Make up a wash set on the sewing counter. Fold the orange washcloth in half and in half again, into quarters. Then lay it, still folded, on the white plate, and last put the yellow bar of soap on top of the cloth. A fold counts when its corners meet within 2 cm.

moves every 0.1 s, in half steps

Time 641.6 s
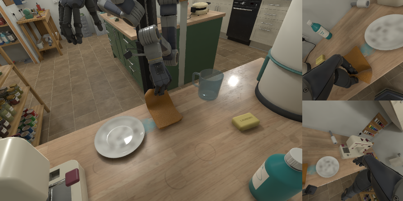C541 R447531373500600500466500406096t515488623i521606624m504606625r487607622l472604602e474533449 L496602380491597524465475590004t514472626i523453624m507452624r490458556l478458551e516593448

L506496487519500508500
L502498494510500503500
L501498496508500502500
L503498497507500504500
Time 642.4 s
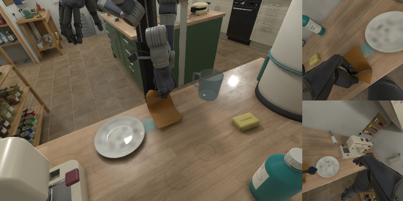C541 R447531373500600500466500406096t515488623i521606624m504606625r487607622l472604602e474533449 L498601375484591539467458584004t514472626i523453624m507452624r490458556l478458551e508590438

L505508489519500506500e409470477
L508510480524500509500e417456458
L514514469528500511500e443450439
L518518460530500511500e480452429
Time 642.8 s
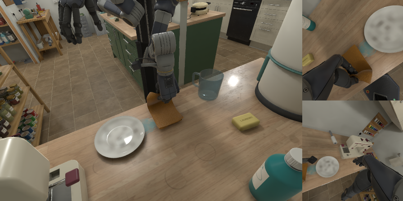C541 R447531373500600500466500406096t515488623i521606624m504606625r487607622l472604602e474533449 L499603371479581555470441575004t514472626i523453624m506452624r490458556l478458551e492581430

L520518456524500509500e504460432
L520518456515500507500e514466446
L517518463507500504500e515474458
L513514471504500501500
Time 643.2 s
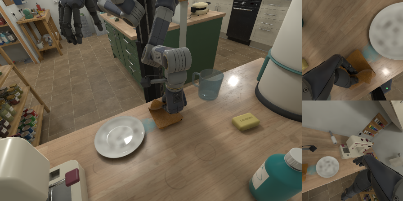C541 R447531373500600500466500406096t515488623i521606624m504606625r487607622l472604602e474533449 L503607362475571566475430566004t514472626i523454624m506453624r490458556l478458551e494574418

L508508481
hold
L499500502
hold
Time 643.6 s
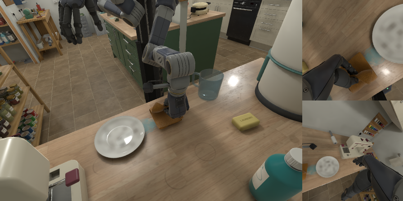C541 R447531373500600500466500406096t515488623i521606624m504606625r487607622l472604602e474533449 L504608359475571566475429566004t514472626i523454624m506453624r490458556l478458551e495572415

hold
L499504502500496500500
L502510501500494500500
L504514499500492500500
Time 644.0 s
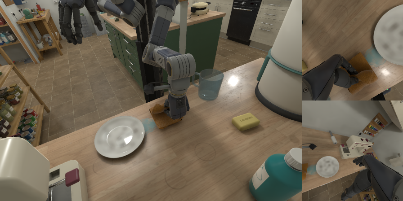C541 R447531373500600500466500406096t515488623i521606624m504606625r487607622l472604602e474533449 L505610358473571565473429565004t514472626i523454624m506453624r490458556l478458551e495573415

L505516497500490500500
L502516499500490500500
L502514499500492500500
L502508501
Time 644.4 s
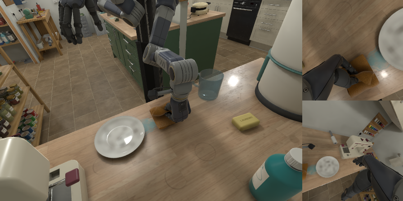C541 R447531373500600500466500406096t515488623i521606624m504606625r487607622l472604602e474533449 L505614357468570564469429563004t514472626i523454624m506453624r490458556l478458551e496573416

L501502502500498500500
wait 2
Lm499507497r500499500
Lt503476493i499503499m499503499r500500501l500500501
Lt502490496i502490502m500490501r500501502l501501504
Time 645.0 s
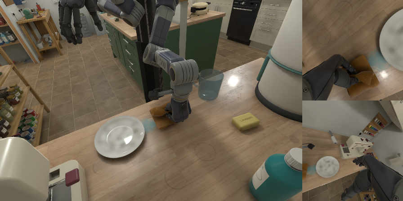C541 R447531373500600500466500406096t515488623i521606624m504606625r487607622l472604602e474533449 L506614357468570563468429563005t514472626i523452625m506452624r490457557l478458552e496573415

Lt501503498i502476503m500482501r500502505l501502507
Lt501508498i501478501m500478500r500502508l500501504
Lt501512499i499480498m500480500
Lt500507500i499488497m500484500r500500504l500500502
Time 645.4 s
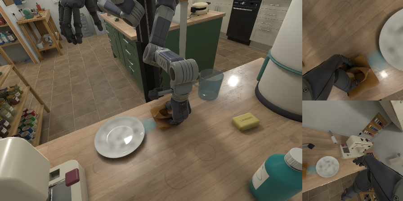C541 R447531373500600500466500406096t515488623i521606624m504606625r487607622l472604602e474533449 L505613358468570563468429563032t515479624i524430626m506433624r490460564l478460557e496573415

Lt500502501i499491498m500486501r500500502
Lt500499500m500487501
L500504500t500499500m500488502
Li500496500
Lt500496500i500496501m500493502l501501501
